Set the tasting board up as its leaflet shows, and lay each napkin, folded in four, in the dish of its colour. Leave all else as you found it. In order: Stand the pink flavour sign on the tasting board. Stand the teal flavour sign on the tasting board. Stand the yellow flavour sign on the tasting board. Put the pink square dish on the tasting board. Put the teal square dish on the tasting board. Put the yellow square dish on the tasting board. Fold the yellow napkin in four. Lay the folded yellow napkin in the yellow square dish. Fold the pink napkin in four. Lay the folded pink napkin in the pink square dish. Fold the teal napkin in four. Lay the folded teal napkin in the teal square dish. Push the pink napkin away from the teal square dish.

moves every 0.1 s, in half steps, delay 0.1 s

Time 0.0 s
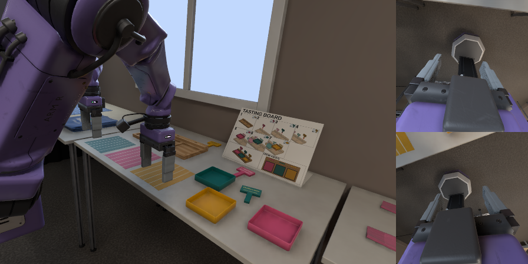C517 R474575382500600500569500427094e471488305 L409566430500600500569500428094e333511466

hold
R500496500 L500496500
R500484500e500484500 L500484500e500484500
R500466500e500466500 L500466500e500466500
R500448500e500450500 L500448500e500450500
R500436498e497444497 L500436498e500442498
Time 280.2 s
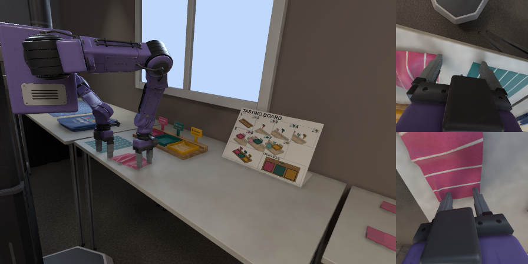C517 R442620484500600500558500582050e463500435 L386619506498600502420497559090e330543563

R517506492
R515506493500502500500
R513506493
hold
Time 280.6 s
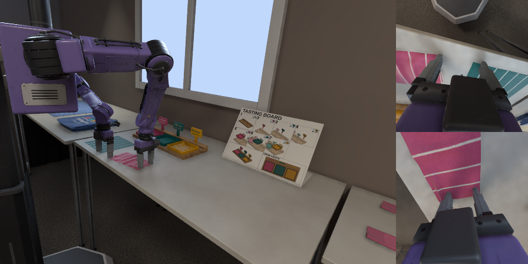C517 R444620482500600500559500581050e464499434 L386619506498600502420497559090e330543563

hold
hold
hold
R504504499 L498506502503500503503
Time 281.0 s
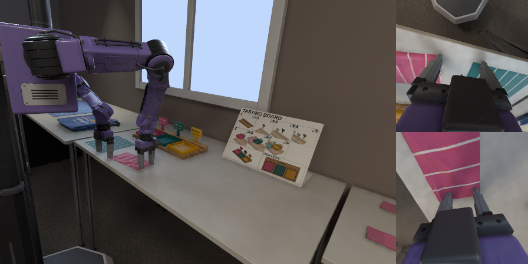C517 R445620482500600500559500581050e464499433 L386619506498600502420497559090e330543563

R504498499 L498496502503500503503
R503490497 L500484500503500503489
R503472497 L510468498500498502500
R501456496e505468485 L525456495500498500481
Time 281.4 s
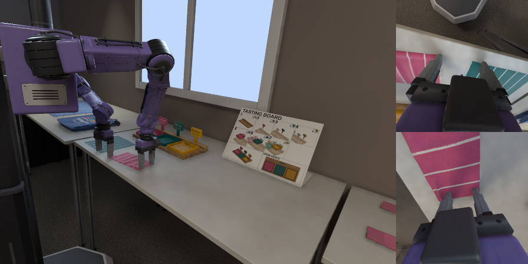C517 R445619482500600500559500581050e464499433 L386618506497600503420496560081e330543563

R502444491e507458476 L548462488
R505440485500502500503e508456470 L568476482500500498491
R513446475500504500500e509454463 L581490477498500498500
R519454463500506500497e510458459 L585494478498498498491
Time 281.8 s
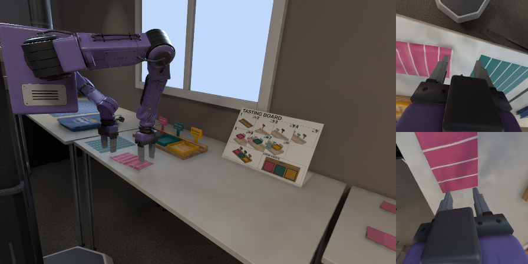C517 R446609480500600501560499580053e465492430 L394612504498600503419496559063e337543563

R521464455500506500500e511464455 L587492477498498498500
R522466450500506500500e512466450 L585490476497498497492
R520468451498506500500e510468449 L585494476
R522468450498508500500e507470447 L582502474
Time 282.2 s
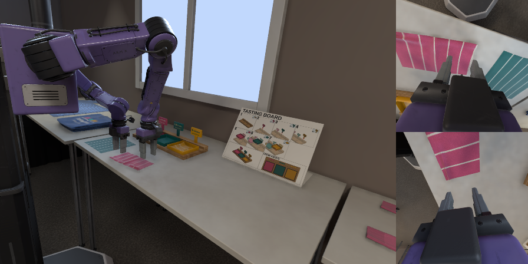C517 R449603473500600501563499578047e467485422 L409611500499600501419498558046e349548559

R520470451e505472448 L577516476500500498500
R521472453500506500503e505472448 L566526476
R517478464500504500500e503478458 L551528479
R511484475500504500495e502486471 L535524482500500498503
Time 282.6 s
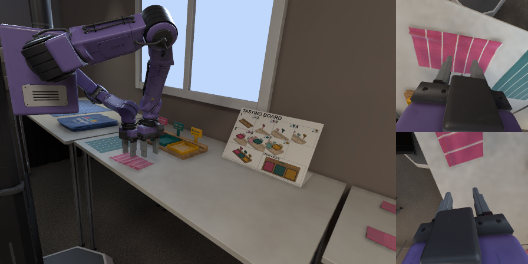C517 R453597464500600501565499576050e468480412 L422614496499600501419499558046e360551553

R505492487 L518514490
L508506498500500498495
hold
hold
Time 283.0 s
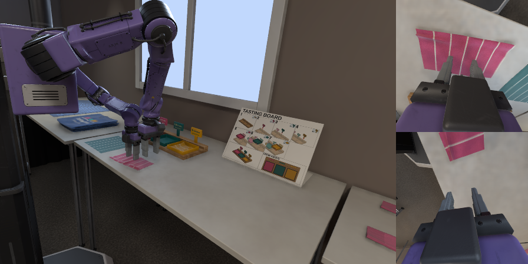C517 R454596462500600501566499575045e468478408 L425616494499600500419499558043e364552550

hold
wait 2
L500504500
L498506500500500500504
L496512501
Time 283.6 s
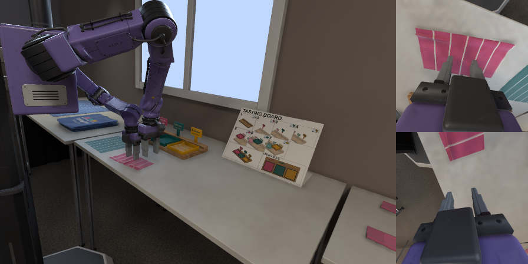C517 R454596462500600501566499575045e468478408 L425616494500600500419500558044e363552550

L496514501
L495518503
L497518503
L497514503
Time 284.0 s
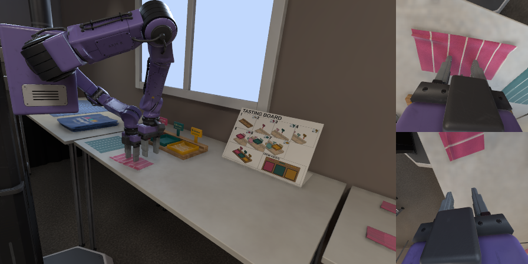C517 R454596462500600501566499575045e468478408 L424619494500600500419500558048e363553550

L498510500
L500504500500500500497
hold
hold
